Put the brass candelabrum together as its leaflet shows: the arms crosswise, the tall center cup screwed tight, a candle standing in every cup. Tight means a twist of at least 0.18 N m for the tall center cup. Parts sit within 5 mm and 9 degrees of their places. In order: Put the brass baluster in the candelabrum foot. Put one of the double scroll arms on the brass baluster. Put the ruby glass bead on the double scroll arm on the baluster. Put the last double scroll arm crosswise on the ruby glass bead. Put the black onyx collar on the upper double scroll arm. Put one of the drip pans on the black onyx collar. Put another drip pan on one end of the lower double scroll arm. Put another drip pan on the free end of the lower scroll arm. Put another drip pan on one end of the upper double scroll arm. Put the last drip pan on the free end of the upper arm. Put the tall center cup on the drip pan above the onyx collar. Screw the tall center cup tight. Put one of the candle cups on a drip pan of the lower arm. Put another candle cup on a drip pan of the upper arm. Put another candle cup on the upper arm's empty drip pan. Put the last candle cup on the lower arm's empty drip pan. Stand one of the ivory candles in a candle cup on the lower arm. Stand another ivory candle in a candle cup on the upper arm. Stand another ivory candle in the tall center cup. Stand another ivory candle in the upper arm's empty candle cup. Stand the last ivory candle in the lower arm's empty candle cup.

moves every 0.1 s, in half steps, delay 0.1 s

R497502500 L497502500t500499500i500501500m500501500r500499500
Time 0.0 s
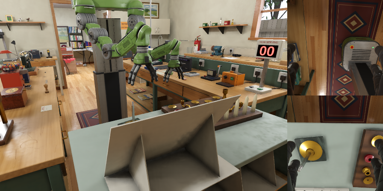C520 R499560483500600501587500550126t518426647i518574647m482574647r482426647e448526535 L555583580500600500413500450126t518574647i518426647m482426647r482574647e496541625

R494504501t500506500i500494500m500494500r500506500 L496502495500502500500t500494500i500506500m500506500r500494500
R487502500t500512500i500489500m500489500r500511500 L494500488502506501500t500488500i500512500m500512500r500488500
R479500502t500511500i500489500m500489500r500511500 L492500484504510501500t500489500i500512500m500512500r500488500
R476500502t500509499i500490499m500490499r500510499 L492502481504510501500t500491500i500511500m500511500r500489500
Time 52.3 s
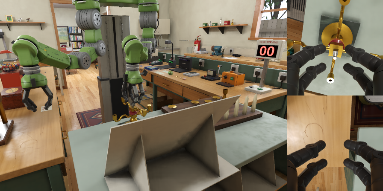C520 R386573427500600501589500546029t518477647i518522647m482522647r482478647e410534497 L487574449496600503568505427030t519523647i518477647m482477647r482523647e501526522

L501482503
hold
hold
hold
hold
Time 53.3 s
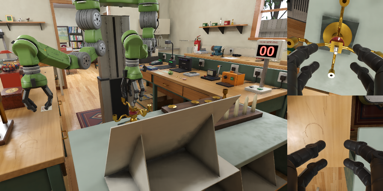C520 R386573427500600501589500546029t518477647i518522647m482522647r482478647e410534497 L487570449496600504568506427073t519545652i518456651m482456652r482544652e500523521

Lt500522495
Lt500511497r500510497
hold
hold
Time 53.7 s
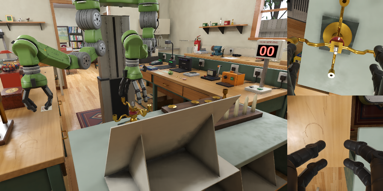C520 R386573427500600501589500546029t518477647i518522647m482522647r482478647e410534497 L487570448496600504568506427126t519573647i518427647m482427647r482573647e500523521

hold
L513498513499486502500t500489500i500505500m500505500r500495500
L527494528496468502500t500487500i500511500m500511500r500489500
L541492543496450502500t500488500i500511500m500511500r500488500
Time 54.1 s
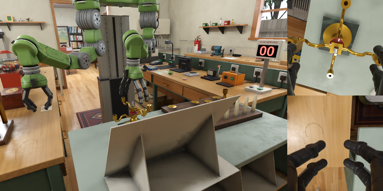C520 R386573427500600501589500546029t518477647i518522647m482522647r482478647e410534497 L488570450495600503573505432122t519568647i518430647m482430647r482571647e501523523

L551490550496438502500t500493499i500511499m500510499r500489499
L554490552494432501500t500494500i500511500m500510500r500489500
L553492551494430501500t500495500i500511500m500510500r500488500
L552496548494430501500t500495500i500512500m500511500r500488500e516506557
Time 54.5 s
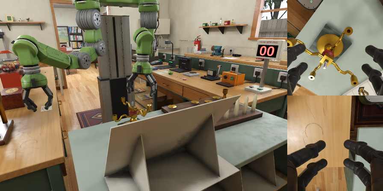C520 R386573428500600501589500546029t518477647i518522647m482522647r482478647e410534497 L498568460494600496596504471096t519557646i518444647m482444647r482556647e506525535

Re499494497 L555498547494430501500t500494500i500511498m500511500r500488498e514520553
L555500547496430499500t500493500i500512493m500511495r500488492
L556500546495432497500t500492500i500512487m500511490r500487487
L557504544495430497500t500492498i500512486m500512485r500488487
